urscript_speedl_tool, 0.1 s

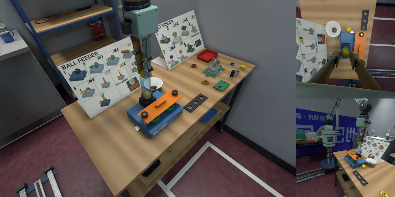R -46 367 547, 0 100 0, 59 0 -81, 38. Base. Camera 626, -6 70 71, 100 8 0

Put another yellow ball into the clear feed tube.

speedl(in_tool([0.000, 0.000, 0.000, 0.00, 0.00, 0.00]), a=5)
rq_move(175)
set_base([0.000, 0.000, 0.00])
